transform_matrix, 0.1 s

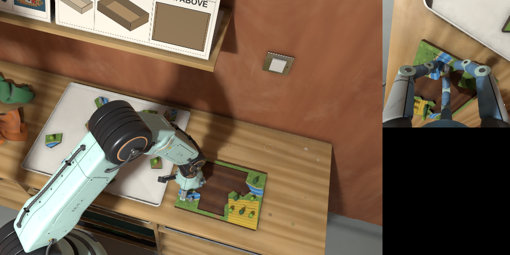R 361 -294 43, 0 0 -100, 100 -3 0, 36, tips 0 -26 147, 22 13 146, -22 13 146. Base. Camera -83 -381 1200, 51 10 -85, 27 -96 4
matrix: 0.029 1.000 -0.003 0.361 1.000 -0.029 0.001 -0.294 0.001 -0.003 -1.000 0.043; gripper: 0.036; thumb: 0.000 -0.026 0.147; index: 0.022 0.013 0.146; middle: -0.022 0.013 0.146
base: 0.000 0.000 0.000

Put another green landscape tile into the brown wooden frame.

matrix: 0.029 1.000 -0.002 0.362 1.000 -0.029 0.001 -0.292 0.001 -0.002 -1.000 0.077; gripper: 0.000; thumb: 0.000 -0.009 0.140; index: 0.002 0.001 0.136; middle: -0.002 0.001 0.136
